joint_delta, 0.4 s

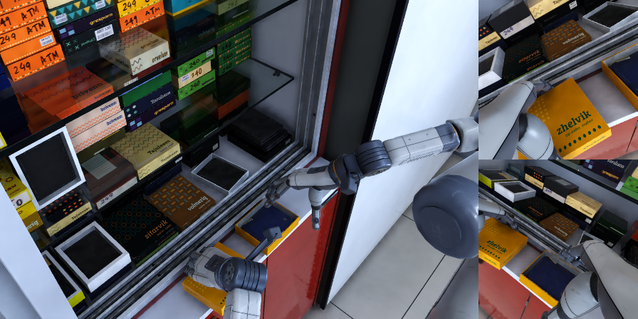R joints 70 67 -83 125 50 -43 62, 434 -109 95, 5 34 -94, 96 25 14, 96, tips 15 -12 123, 21 106 124, 4 106 125, -13 107 122, -28 104 102. L joints 34 34 -47 112 24 -76 60, 470 77 18, 2 -22 -98, -100 -5 -1, 96, tips 15 22 117, 21 -116 118, 4 -117 119, -13 -116 117, -28 -112 96. Torso joints 506. Camera 98 424 864, 49 -53 -69, -74 -68 -1

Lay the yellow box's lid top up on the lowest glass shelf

Rt500500500i500500500m500500500r500500500l500500500 L511473493491468448534500t500493503i500504502m500503501r500504502l500503503
